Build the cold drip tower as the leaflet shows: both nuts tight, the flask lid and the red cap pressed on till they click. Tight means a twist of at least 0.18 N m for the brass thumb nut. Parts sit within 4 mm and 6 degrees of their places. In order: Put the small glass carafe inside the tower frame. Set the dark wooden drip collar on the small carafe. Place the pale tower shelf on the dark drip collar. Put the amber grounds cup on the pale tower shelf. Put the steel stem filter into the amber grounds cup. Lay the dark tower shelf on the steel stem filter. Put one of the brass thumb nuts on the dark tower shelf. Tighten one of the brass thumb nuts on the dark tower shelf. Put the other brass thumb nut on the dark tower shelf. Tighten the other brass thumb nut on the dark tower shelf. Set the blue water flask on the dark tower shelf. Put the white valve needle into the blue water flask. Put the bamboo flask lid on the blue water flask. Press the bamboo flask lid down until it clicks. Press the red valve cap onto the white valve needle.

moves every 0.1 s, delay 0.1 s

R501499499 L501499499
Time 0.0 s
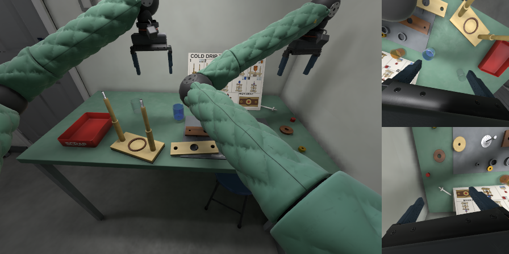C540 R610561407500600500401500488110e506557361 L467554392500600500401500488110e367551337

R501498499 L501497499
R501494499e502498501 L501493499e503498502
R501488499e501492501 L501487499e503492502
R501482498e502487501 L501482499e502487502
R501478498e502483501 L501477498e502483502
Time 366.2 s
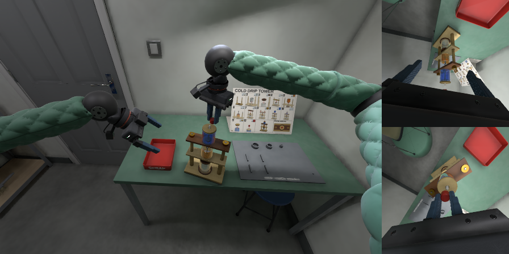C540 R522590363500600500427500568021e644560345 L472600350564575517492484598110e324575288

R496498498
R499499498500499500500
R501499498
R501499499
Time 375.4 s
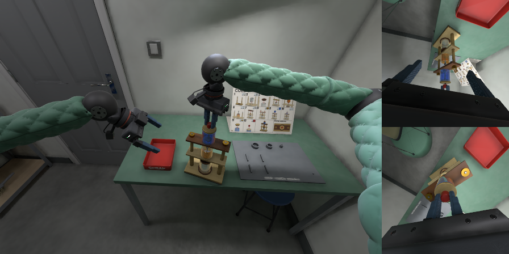C540 R521596363500600500427500568021e642563346 L472600350564575517492484598110e323575288

hold
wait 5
R501500499
R501501499
R501501499
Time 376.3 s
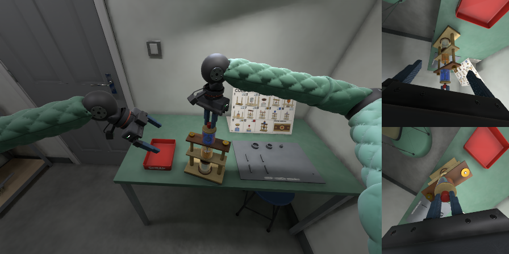C540 R521596363500600500427500568021e642563346 L472600350564575517492484598110e323575288

R501500499500500500524
hold
hold
hold
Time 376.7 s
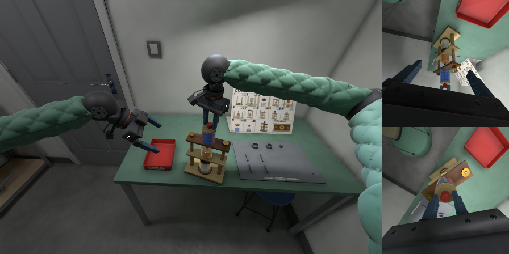C540 R521596363500600500427500568044e642563346 L472600350564575517492484598110e323575288

R500498499500500500505
R500493499
R500486499500500500505
R501480498
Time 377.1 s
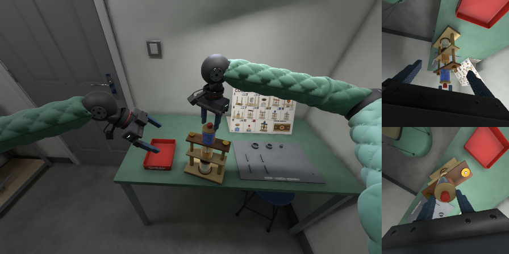C540 R521596363500600500427501568050e642563346 L472600350564575517492484598110e323575288

R501478498
R501485498
R500493499
hold
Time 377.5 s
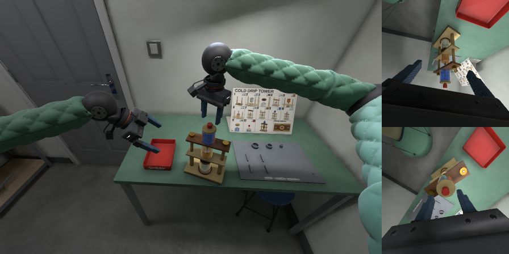C540 R521588363500600500427501568055e642560347 L472600350564575517492484598110e323575288

hold
R504495499500500501504
R508491498500500501513
R513486497
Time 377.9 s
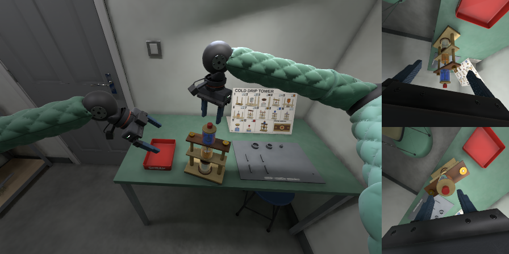C540 R521587363500600500427500568066e642559347 L472600350564575517492484598110e324575288

R518483497500501500507e514485489 Le501502502
R527482497e522483482
R535483495500500500507
R543487494
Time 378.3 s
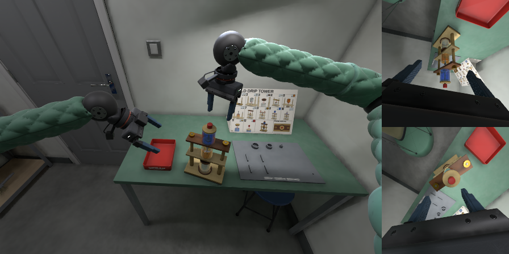C540 R528582362500600500427500568075e649554341 L472600350564575517492484598110e323575288

R546491494500500500506
R547494494
R547494494500500500505
R544494494
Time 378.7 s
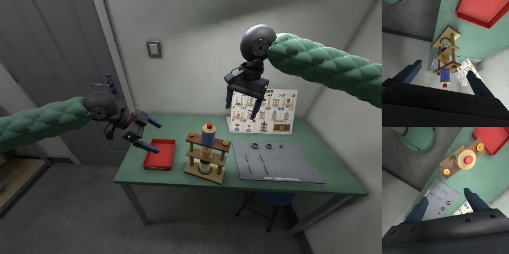C540 R548578360499600500427500568093e663554327 L472600350564575517492484598110e323575288

R540494494500500500504
R533495495
R528495496
R523496497
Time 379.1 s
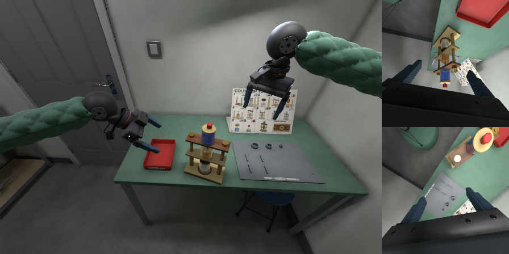C540 R564576359499600500427499568097e674555312 L471600350564575517492484598110e323575289

R519496497500500499503
R513497497
R508497498
R504498498
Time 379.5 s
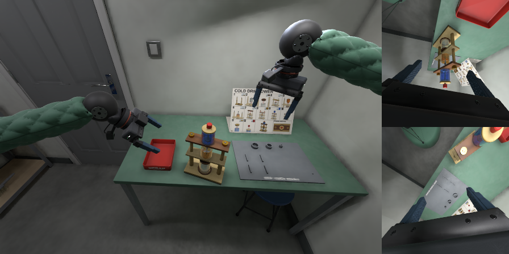C540 R571576358499600500427500568100e679555304 L471600350564575517492484598110e323575289

hold
hold
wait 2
R498498499
R497498499
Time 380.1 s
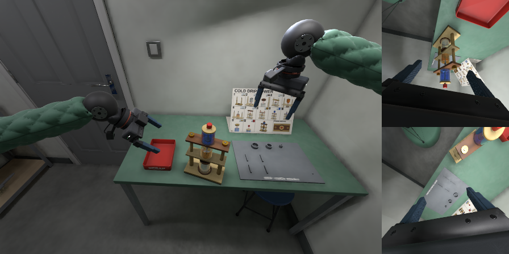C540 R572576358500600500427500568100e680555303 L472600350564575517492484598110e323575289

hold
hold
hold
hold
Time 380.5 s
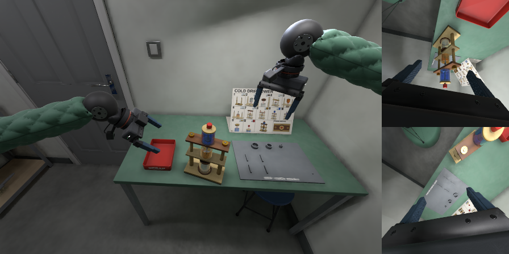C540 R571575358500600500427500568100e679555304 L472600350564575517492484598110e323575288

hold
hold
hold
hold
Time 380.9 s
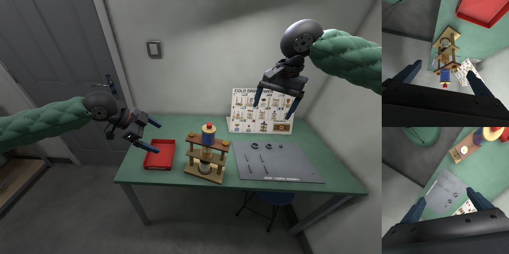C540 R571575358500600500427500568100e679555304 L472600350564575517492484598110e323575289

hold
hold
hold
hold
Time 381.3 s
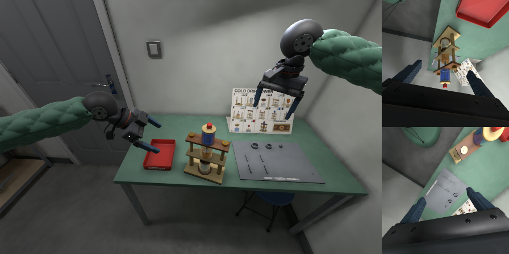C540 R571575358500600500427500568100e679555304 L472600350564575517492484598110e323575289

done
